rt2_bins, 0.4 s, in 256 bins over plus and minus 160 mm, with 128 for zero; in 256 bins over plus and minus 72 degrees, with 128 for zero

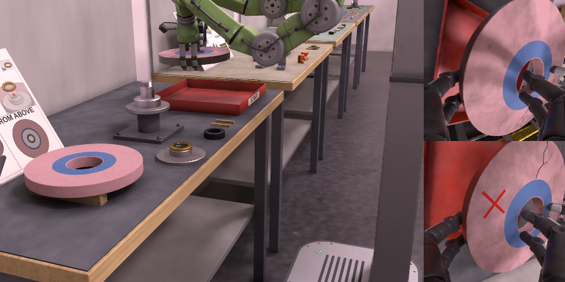R 617 -88 174, -16 51 -85, -25 81 53, 80, tips 18 -48 147, 18 48 147, -18 48 147, -18 -48 146. L 572 70 171, 16 -50 -85, 25 -81 53, 80, tips 18 48 147, 18 -48 146, -18 -48 147, -18 48 147. Base. Camera -101 1569 439, 35 -88 -33, -93 -37 -2

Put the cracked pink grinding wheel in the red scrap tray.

0 126 128 116 128 128 138 124 128 128 128 128 128 128 128 128 128 128 128 128 115 123 117 128 128 139 124 128 128 128 128 128 128 128 128 128 128 128 128 128 128 128
